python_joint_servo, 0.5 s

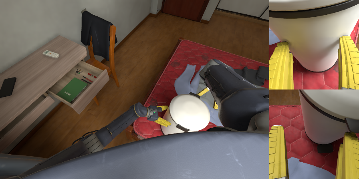R joints 57 27 126 38 32 125 -65, 339 -594 72, -46 58 -67, 78 62 0, 110. L joints 22 -7 -66 58 -105 50 -100, 333 -323 24, -23 -88 -42, -97 25 0, 96. Camera 88 -18 848, 53 -14 -84, -26 -97 0
right.servo_j([0.997, 0.473, 2.198, 0.670, 0.566, 2.184, -1.126])
right.gripper.move(0.110)
left.servo_j([0.385, -0.116, -1.151, 1.010, -1.825, 0.869, -1.747])
left.gripper.move(0.096)

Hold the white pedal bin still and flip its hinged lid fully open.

right.servo_j([1.172, 0.428, 2.190, 0.931, 0.344, 2.254, -1.309])
left.servo_j([0.386, -0.121, -1.156, 1.007, -1.827, 0.871, -1.745])
left.gripper.move(0.095)
